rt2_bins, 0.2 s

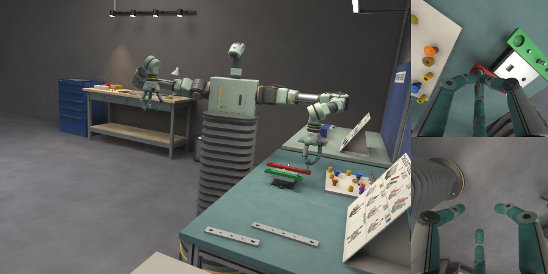R 283 -420 270, 0 0 -100, 1 -100 0, 63, tips 0 -39 147, 34 20 147, -34 20 147. L 392 436 114, 0 0 -100, 81 -58 0, 6, tips 0 10 145, 10 -6 145, -10 -6 145. Base. Camera 1835 252 513, -95 -21 -23, -24 97 7

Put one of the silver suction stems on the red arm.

0 128 128 128 128 128 128 143 128 128 128 128 128 128 128 128 128 128 128 125 128 128 128 255 128 128 128 128 128 128 128 128 128 128 128 128
